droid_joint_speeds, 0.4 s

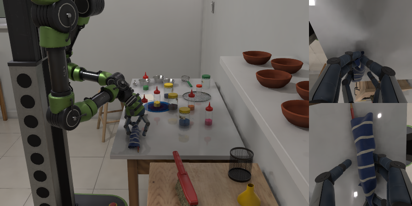R joints -63 -8 106 -46 -85 -126, 323 17 23, 10 -26 -96, -99 -4 -9, 42, tips 0 -30 146, 12 29 147, -12 29 147. L joints -18 -41 127 -4 -36 -148, 299 114 30, 14 -35 -93, 99 10 11, 0, tips 0 7 143, 12 -7 145, -12 -8 146. Torso joints 618. Base. Camera 507 -1347 728, -7 93 -37, 100 7 -1

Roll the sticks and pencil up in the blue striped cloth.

[0.00, -0.01, 0.02, 0.02, -0.01, -0.01, 0.63, 0.000, -0.006, 0.000, 0.000, 0.007, 0.000, 0.000, 0.005, 0.000, -0.14, 0.08, -0.01, -0.25, -0.21, 0.19, 1.00, 0.000, 0.000, 0.000, 0.000, 0.000, 0.000, 0.000, 0.000, 0.000, 0.000, 0.000, 0.000, 0.000]
